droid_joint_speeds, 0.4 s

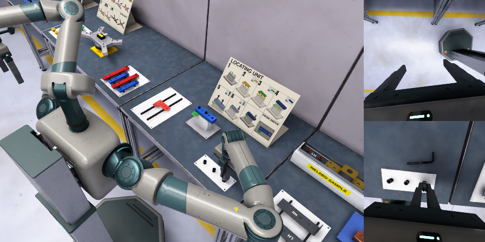R joints 123 81 -125 133 -88 85 62, 401 -424 38, 0 0 -100, -20 -98 0, 15. L joints 128 19 49 122 47 91 25, 78 570 316, 0 0 -100, 0 -100 0, 128. Torso joints 628. Base. Camera -199 -664 1069, 53 43 -73, 63 -78 0

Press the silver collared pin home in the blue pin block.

[0.11, 0.01, 0.14, -0.01, 0.17, 0.18, -0.02, 1.00, 0.00, 0.00, 0.00, 0.00, 0.00, 0.00, 0.00, 0.00, 0.000, 0.000, 0.000, 0.000]
